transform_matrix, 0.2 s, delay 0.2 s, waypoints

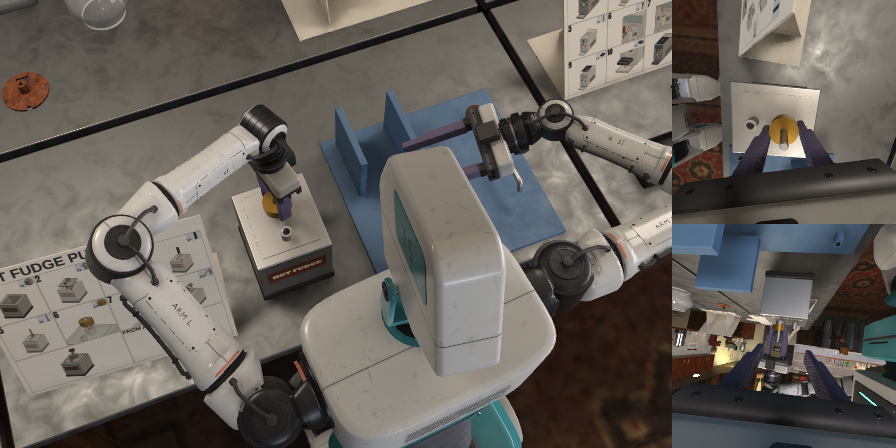R 370 -174 272, 22 93 -29, -97 23 0, 75. L 450 74 194, 0 -1 -100, 99 17 0, 49. Base. Camera -189 240 1460, 39 -18 -90, -42 -91 -1
right matrix: -0.067 -0.972 0.225 0.370 -0.285 0.235 0.929 -0.174 -0.956 -0.002 -0.293 0.272; gripper: 0.075
left matrix: -0.169 0.986 0.002 0.450 0.986 0.169 -0.005 0.074 -0.006 0.001 -1.000 0.194; gripper: 0.049
base: 0.000 0.000 0.000

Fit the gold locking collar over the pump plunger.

right matrix: -0.068 -0.972 0.224 0.370 -0.286 0.234 0.929 -0.174 -0.956 -0.001 -0.293 0.272
left matrix: 0.346 0.938 0.000 0.449 0.938 -0.346 -0.003 0.075 -0.003 0.001 -1.000 0.191; gripper: 0.044
base: -0.001 0.000 0.000
